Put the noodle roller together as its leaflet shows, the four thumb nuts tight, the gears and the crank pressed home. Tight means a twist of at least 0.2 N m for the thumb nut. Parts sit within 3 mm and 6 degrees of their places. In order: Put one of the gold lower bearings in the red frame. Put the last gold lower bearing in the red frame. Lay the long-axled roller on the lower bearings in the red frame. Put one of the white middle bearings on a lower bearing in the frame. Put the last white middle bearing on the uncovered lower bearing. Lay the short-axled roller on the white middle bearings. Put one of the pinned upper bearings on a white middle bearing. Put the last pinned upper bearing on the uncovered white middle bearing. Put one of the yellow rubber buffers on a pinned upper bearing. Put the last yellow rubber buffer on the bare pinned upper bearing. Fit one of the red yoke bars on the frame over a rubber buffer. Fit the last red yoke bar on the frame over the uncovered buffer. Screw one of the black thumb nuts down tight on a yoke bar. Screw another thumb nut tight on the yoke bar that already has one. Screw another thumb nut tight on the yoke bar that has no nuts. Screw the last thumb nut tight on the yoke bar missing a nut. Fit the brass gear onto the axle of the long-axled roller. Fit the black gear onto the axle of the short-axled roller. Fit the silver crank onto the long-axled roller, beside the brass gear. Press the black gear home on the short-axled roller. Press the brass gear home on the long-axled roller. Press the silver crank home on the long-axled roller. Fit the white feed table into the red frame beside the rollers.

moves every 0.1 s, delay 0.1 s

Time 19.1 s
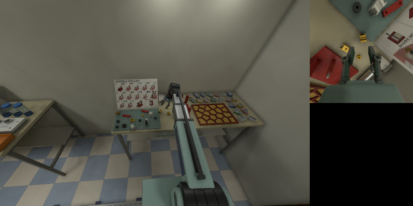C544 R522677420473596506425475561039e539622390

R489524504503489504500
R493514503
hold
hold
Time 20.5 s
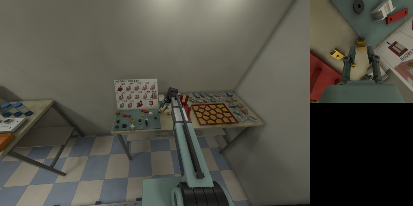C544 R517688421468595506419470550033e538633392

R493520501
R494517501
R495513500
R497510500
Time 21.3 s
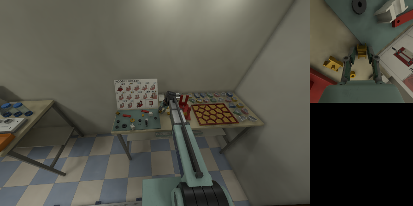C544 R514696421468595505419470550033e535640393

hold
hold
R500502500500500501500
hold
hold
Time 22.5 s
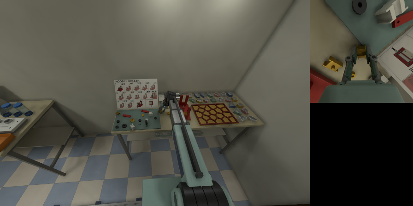C544 R515696421467594505419470550024e536640393

R512468500500501500500
R518464502499506499500
R522464504498511497500
R525465508496517496500
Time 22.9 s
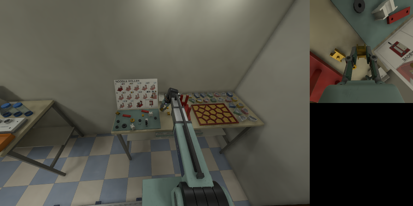C544 R519687421468595505420470552024e538634392

R527467511495520495500
R528468512495522495500
R528467513495523495500
R527468512495523495500
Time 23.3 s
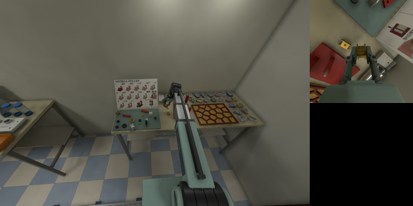C544 R527676424474596507431477569024e542624394

R527468513496523495500
R527469513495523495500
R528468513496523494500
R530469514495522494500
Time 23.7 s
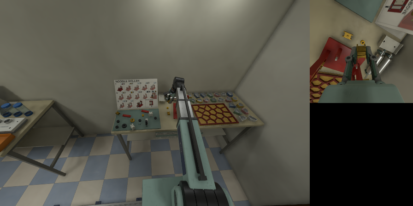C544 R536667428481598507450484585024e546614398

R532470515495522494500
R535473517495522495500
R538474519495523495500
R539475520495523495500
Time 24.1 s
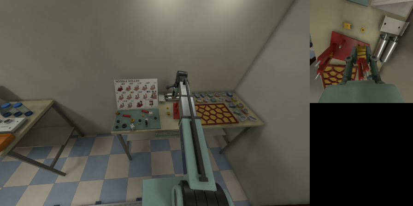C544 R547656434489599505474492596024e552604405

R540476521495523495500
R541479520496522495500
R544483518496521495500
R547494516496518495500
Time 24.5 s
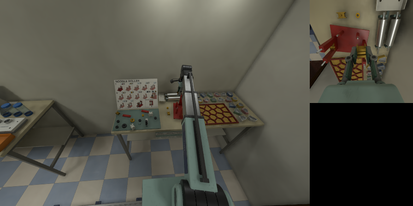C544 R558650440495600503495497600024e558598412

R548504514497515496500
R537514510
R522520506499505499500
R509521502
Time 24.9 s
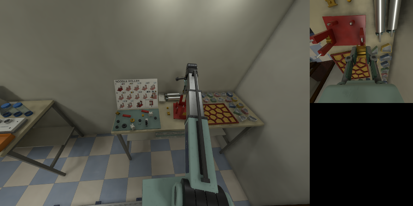C544 R572651444499600500510500599024e568598418

R503518501500501499500
R501514500
R500511500
hold
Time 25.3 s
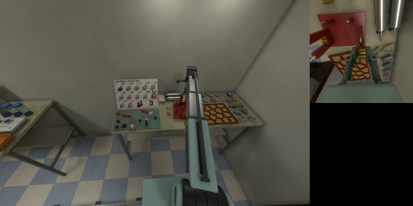C544 R573658444499600500511500599024e569604419

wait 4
R500500500
R499500500
R499501500
R498502500
hold
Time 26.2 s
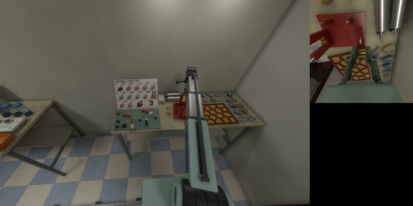C544 R573659444499600500511500599024e569605419

hold
R499501501
hold
hold
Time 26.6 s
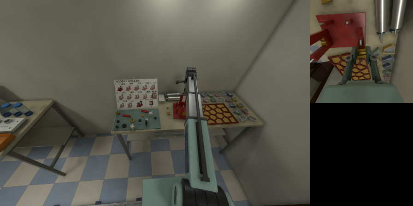C544 R573659444499600500511500599024e569605419

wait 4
R500501500
hold
R500504500
R500506500
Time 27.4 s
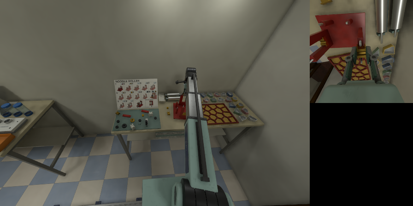C544 R572660445499600500511500599024e569606419

R500510500
R500514500
R499520500
R499522500
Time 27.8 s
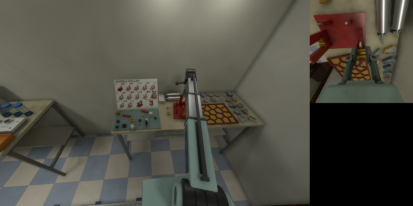C544 R573663445499600500511500599024e569608419

R498524500
R498524500
R499524500
R499524501
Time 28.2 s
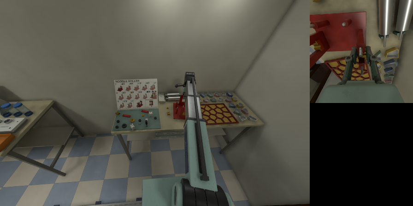C544 R572670445500600500511500599024e568614419

R499521500
R499519500
R499516501
R499512501
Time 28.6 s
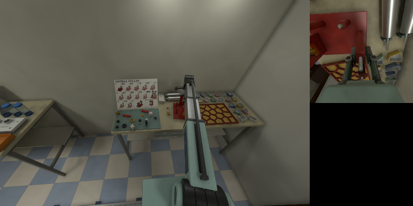C544 R573677444500600500511500599024e569620419

hold
hold
hold
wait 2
R499501501500500500514
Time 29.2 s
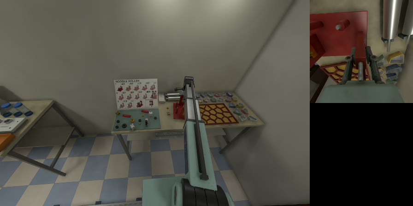C544 R573679445500600500511500599024e569623419

R499501501500500500511
hold
R500500500
hold
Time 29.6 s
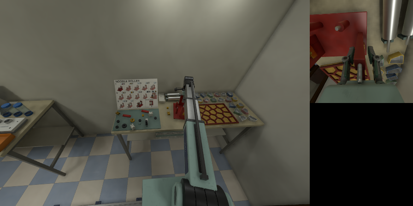C544 R572679445500600500511500599035e569623419

hold
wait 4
R500494500
R500488500
R500478500
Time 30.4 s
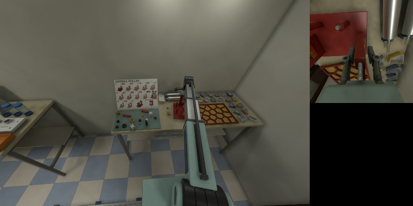C544 R572678445500600500511500599035e569622419

R500470500
R500460501
R500452501
R500447501
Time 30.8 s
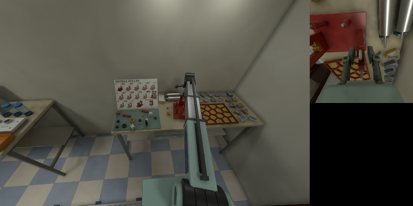C544 R572669445500600500511500599035e569615419

R499448501500498500505
R497461502500492500500
R496477504500485500504
R495490505500479500500
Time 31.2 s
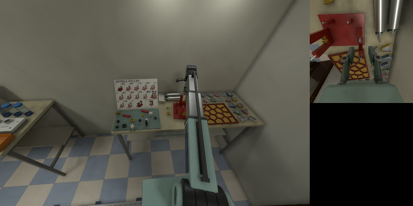C544 R572653445500600500505500600040e568600420

R495496506500476500500
R495498506500474500500
R495499507499474500504
R495499507499474500500
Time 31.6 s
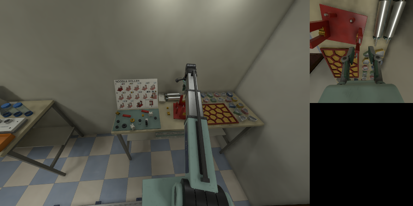C544 R570652447500600500482500598039e567599421

R495498507500474500505
R495498507500474500500
R495498506500474500500
R495499507500475499500
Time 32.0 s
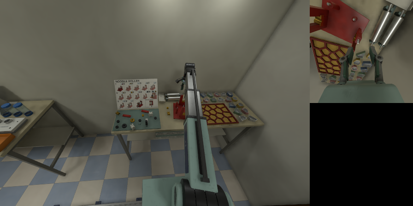C544 R568652449500600499452501588045e566599424

R496498506500475499504
R495498506500475499500
R495498506500474500500
R494500507500474500500
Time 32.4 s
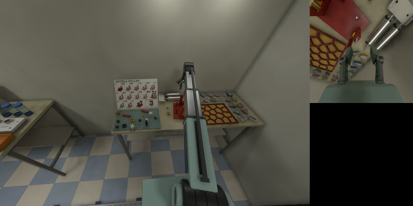C544 R567651451501600499430501571049e564598426

R494501507500474500500
R493502507500475500500
R493504507500475500504
R493505506500475500500
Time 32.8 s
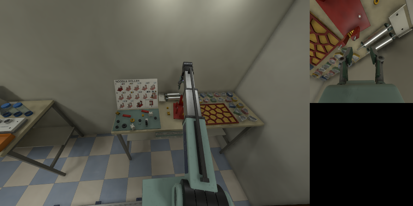C544 R565652453501600499415501552049e563598428

R493505506500474500500
R493505506500474500500
R493505507500474500497
R493506507500475500500
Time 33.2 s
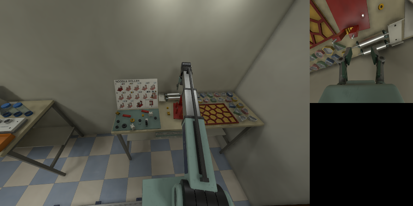C544 R563653455501600500403501523053e560600430

R493507507500475500500
R493507507500475500500
R493506507500474500500
R493506507500474500500
